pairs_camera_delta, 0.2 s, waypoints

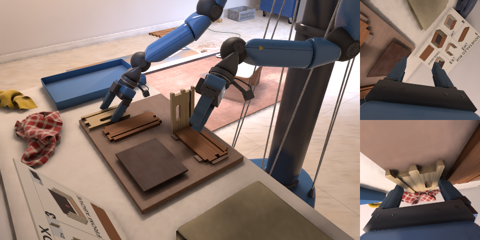R -265 -27 1076, -54 83 11, 57 46 -68, 89. L 44 9 741, -46 87 -15, -13 -24 -96, 66. Base. Camera 617, -1 -83 -56

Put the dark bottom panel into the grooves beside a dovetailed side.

R: position x=+0 y=+0 z=+0 grip=-10 | L: position x=-12 y=+2 z=+22 rotation rx=-5.5 ry=+3.9 rz=+4.1 | base forward=+0 left=+0 turn_left=+0.0
